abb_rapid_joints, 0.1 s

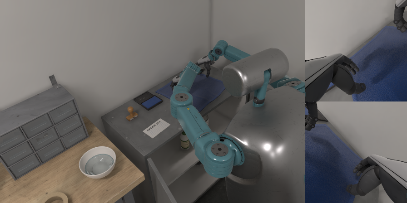R joints 85 42 -46 75 56 -75 14, 714 -324 840, -1 0 -100, 99 13 -1, 40, tips 15 19 125, 21 74 126, 4 74 125. L joints 111 -15 -92 46 60 -74 74, 685 -105 841, 1 -6 -100, -99 -12 0, 40, tips 15 -19 124, 21 -74 125, 4 -75 125. Torso joints 127. Camera -230 709 1735, 66 -44 -61, -63 -77 -12
T_ROB_R: MoveAbsJ [85.3,41.9,-46.2,74.9,56.0,-75.5,13.9], vmax, fine, tool0;
T_ROB_R: g_MoveTo 40.2;
T_ROB_R: Set_thumb [15.2,18.8,124.6];
T_ROB_R: Set_index [21.1,74.1,125.6];
T_ROB_R: Set_middle [4.2,73.9,125.0];
T_ROB_L: MoveAbsJ [110.9,-14.7,-92.3,45.7,60.0,-73.9,73.5], vmax, fine, tool0;
T_ROB_L: g_MoveTo 40.0;
T_ROB_L: Set_thumb [15.2,-19.2,124.2];
T_ROB_L: Set_index [21.0,-73.8,125.3];
T_ROB_L: Set_middle [4.2,-74.5,125.1];
Set_torso [126.8];

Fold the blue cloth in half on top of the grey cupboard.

T_ROB_R: MoveAbsJ [83.4,42.2,-46.2,76.0,55.2,-73.8,14.5], vmax, fine, tool0;
T_ROB_R: g_MoveTo 40.0;
T_ROB_R: Set_thumb [14.8,19.0,123.8];
T_ROB_R: Set_index [21.0,74.2,124.8];
T_ROB_R: Set_middle [4.2,73.3,125.1];
T_ROB_L: MoveAbsJ [109.5,-14.7,-92.8,45.7,59.0,-73.0,74.2], vmax, fine, tool0;
T_ROB_L: g_MoveTo 40.4;
T_ROB_L: Set_thumb [15.4,-18.8,124.3];
T_ROB_L: Set_index [21.0,-74.0,125.3];
T_ROB_L: Set_middle [4.3,-74.7,125.1];
